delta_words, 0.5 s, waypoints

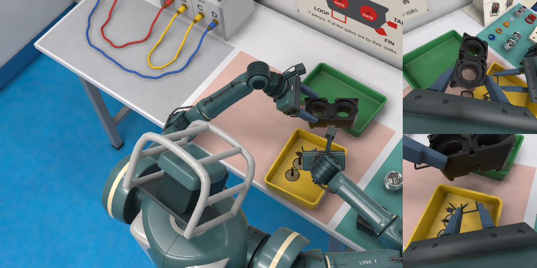R 135 1543 900, 5 74 67, 100 0 -7, 36. L 119 1469 1011, 70 71 -8, -11 0 -99, 73. Base. Camera 1594, -12 83 54, 99 14 0

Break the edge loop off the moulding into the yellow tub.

R up 1 open 15 L up 1 tipaway 0 close 10
